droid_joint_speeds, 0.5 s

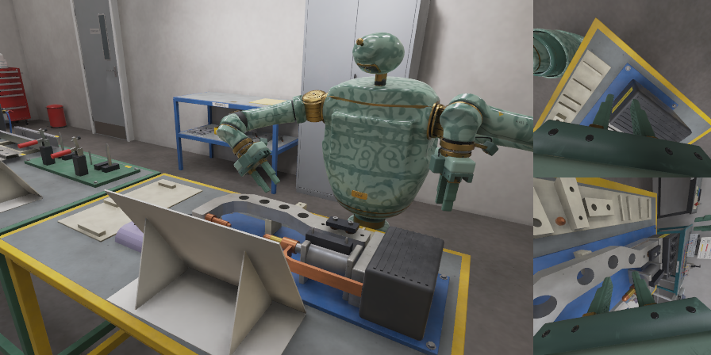R joints 76 55 -64 102 136 -78 52, 497 -154 159, 1 74 -67, -13 67 73, 35. L joints 104 65 -80 118 144 -128 40, 423 300 204, 0 0 -100, 87 50 0, 30. Torso joints 285. Base. Camera 1274 388 545, -76 -54 -36, -59 81 2

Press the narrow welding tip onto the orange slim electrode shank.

[-0.42, 0.32, 0.31, 0.40, 0.02, 0.02, -1.27, 0.68, 0.00, 0.00, 0.00, 0.00, 0.00, 0.00, 0.00, 0.72, 0.000, 0.000, 0.000, 0.000]
